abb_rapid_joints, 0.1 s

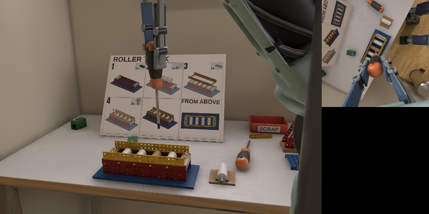R joints -102 44 -115 102 39 89 61, 389 160 296, 14 -4 -99, -96 -25 -13, 31. Torso joints 255. Base. Camera -208 274 347, 95 -19 -26, -21 -98 -3
MoveAbsJ [-101.7,43.5,-114.9,102.2,38.9,89.2,60.8], vmax, fine, tool0;
g_MoveTo 31.0;
Set_torso [255.2];
Set_base [0.0,0.0,0.0];

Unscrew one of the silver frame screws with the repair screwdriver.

MoveAbsJ [-99.5,48.6,-120.3,106.6,41.3,91.3,74.6], vmax, fine, tool0;
g_MoveTo 21.6;
Set_base [0.0,-0.1,0.0];
